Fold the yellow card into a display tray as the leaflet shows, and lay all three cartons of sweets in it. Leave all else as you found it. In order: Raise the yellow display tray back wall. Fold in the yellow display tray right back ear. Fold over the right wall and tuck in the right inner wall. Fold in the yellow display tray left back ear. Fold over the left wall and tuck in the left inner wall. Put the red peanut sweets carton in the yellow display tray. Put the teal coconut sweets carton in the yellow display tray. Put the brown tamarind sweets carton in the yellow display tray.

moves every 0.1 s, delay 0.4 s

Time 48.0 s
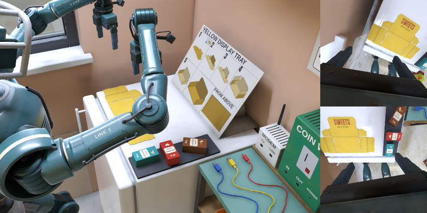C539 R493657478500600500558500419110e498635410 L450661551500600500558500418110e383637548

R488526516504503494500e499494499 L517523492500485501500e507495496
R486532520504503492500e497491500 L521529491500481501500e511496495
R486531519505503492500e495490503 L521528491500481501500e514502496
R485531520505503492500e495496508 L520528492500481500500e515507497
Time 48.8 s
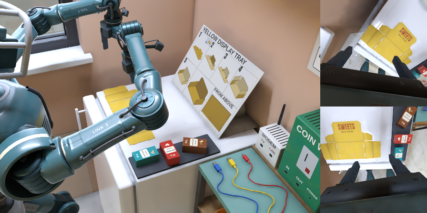C539 R487670486512599507554499416080e497631410 L459673547498600500578501437110e387636547

R487530520504503492500 L521528491500481500500
R486529518505503492500 L522528491500482500500
R487529517505503493500e492516520 L522528491500482500500
R488529517504503493500 L522528490501482501500
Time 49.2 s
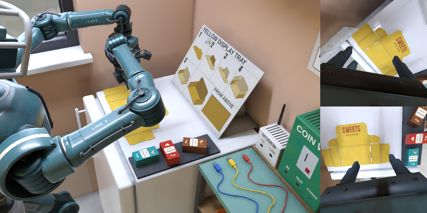C539 R482683495523596512550499414080e495634416 L468685544497600500592503460110e395640545

R489528517504503493500 L521528490501482501500
R489526517504502493500 L521528490500482500500
R489526516504502493500 L520528491500481500500
R489527515504503493500 L521529492501481500500
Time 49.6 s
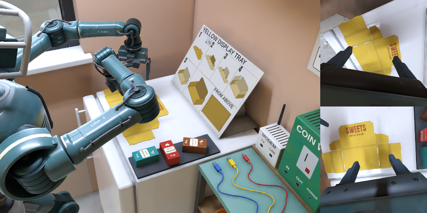C539 R476696502534592516546499411080e491639425 L477697540496600499599503486110e403645541

R488527515504503494500 L521529491501482500500
R488526515504502494500 L521529491500482500500
R489523514504502494500 L520526491500483501500
R493515509 L513516494500489500500
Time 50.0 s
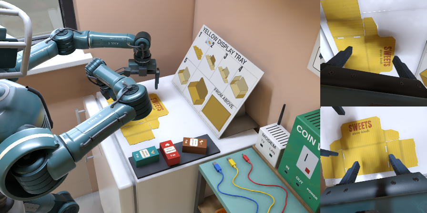C539 R471708510546587520542499409080e484646436 L487710535495600498599505516110e415653533

R497505503501501498500
R500500500 L500500501
hold
hold
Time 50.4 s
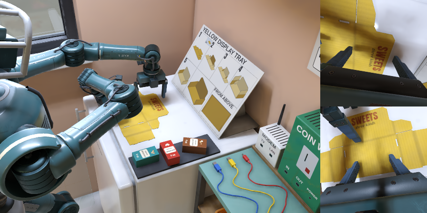C539 R467717515552582522539500408080e479650442 L495720532495600497593506537110e422658525

hold
R500505500 L498503500
R500510500 L497507499
R499512500 L497509499501500501500
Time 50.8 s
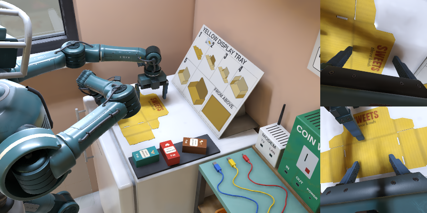C539 R467717515553582522539500408080e477651443 L495720532495600497592505538110e423659524

R499510500 L498508499
R499506500 L497505499
R500505500 L495505498
L491504497
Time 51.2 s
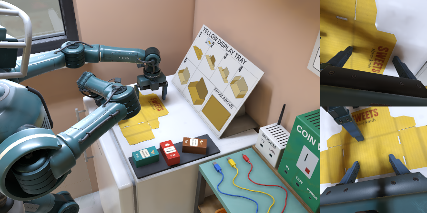C539 R467720515553582522539500408080e477652443 L494722532495600497592505538110e422659525

L488504495
L490502496
L494500498
R502505500500500501500 L495498498
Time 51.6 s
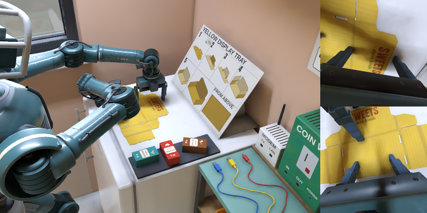C539 R467721515554581523539500408080e477653444 L494723531497600499592503538110e421659526

L496496498
L496493498
L496489499
L495486498
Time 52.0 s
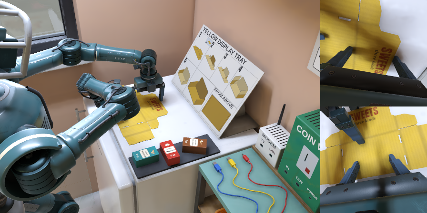C539 R466721515553581523539500408080e477653444 L492722531497600499592503538110e419659530

L493484498
L492484497
L494488498499500501500
L506498502
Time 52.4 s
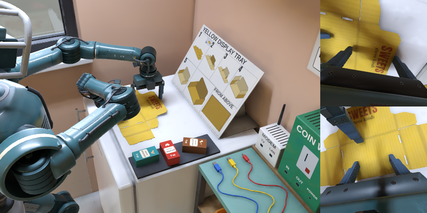C539 R466721515553582522539500408080e477653443 L491719530496600499592504538110e418657530

L516511506
L516521505
L508524503
L501519501
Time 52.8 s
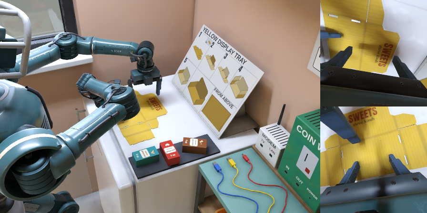C539 R466721515553582522539500408080e477653443 L488713530495600498592505539110e416654532

L498512500
L494505498
L491501497
L492495497
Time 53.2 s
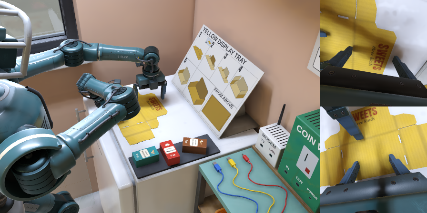C539 R466721515553582522539500408080e477653443 L493721531495600498592506538110e421658526

L494488498
L494483497
L492482496
L493480497
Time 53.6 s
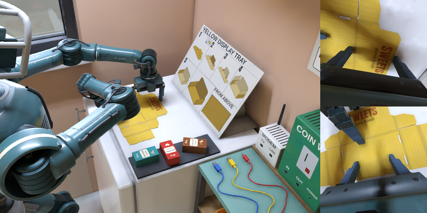C539 R466721515553582522539500408080e477653443 L491722530496600498592504539110e419659529

L491481497
L490483496
L489485496
L487488495
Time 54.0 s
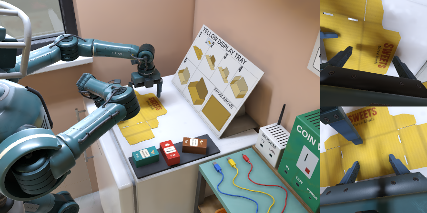C539 R466721515553582522539500408080e477653443 L489715529495600498592505538110e416656532

L487490495
L491495497
L497498499
hold
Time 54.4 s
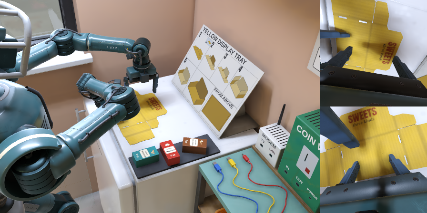C539 R466721515553582522539500408080e477653443 L484708527495600498592505538110e412652535

hold
hold
hold
L501501500
hold
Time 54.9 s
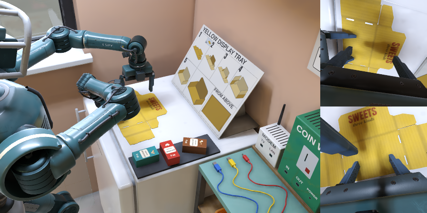C539 R466721515553582522539500408080e477653443 L481706526495600498592505538110e409650538

hold
L501501501
hold
L503502501
L513503506500498500500
L524507510500496500500
L526517511
L522527510
L515530508
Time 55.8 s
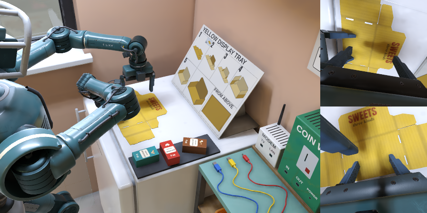C539 R466721515553582522539500408080e477653443 L481706526495600498592505538110e409650538

L509526505
L504521502
L501516501
L499512500
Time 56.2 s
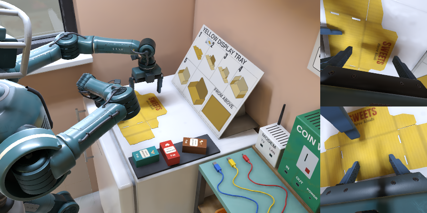C539 R466721515553582522539500408080e477653443 L491714531495600498591506542110e420656528

L499509500
L498506500
L497505499
L492504497
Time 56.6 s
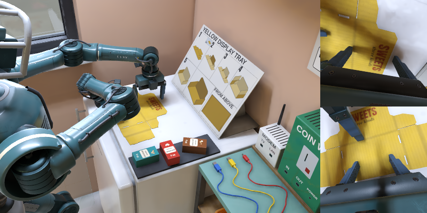C539 R466721515553582522539500408080e477653443 L493721531495600498591505542110e421659527

L488503495
L490502496
L495500497
L496498497
